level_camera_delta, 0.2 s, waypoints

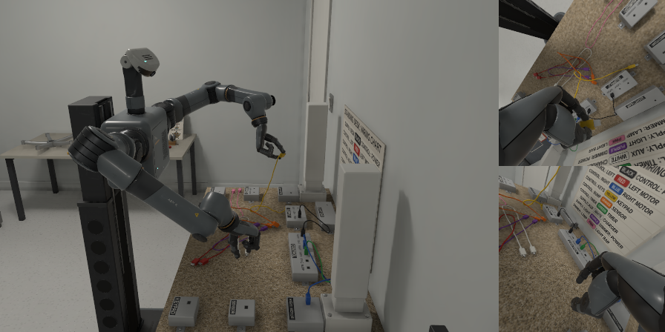R -20 663 1066, -2 100 6, 87 -2 49, 15, tips 17 25 124, 25 68 125, 6 43 75, -13 40 66. L 117 485 1500, 82 51 -25, 56 -80 19, 4, tips 18 -32 124, 25 -58 125, 6 -45 63, -14 -43 57. Base. Camera 808, 0 34 94, 100 0 0

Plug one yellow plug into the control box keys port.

R500500500500500500499t500500500i500500500m500500499r500500500 L500500500500500500496t502490497i499510497m500500500r500500500
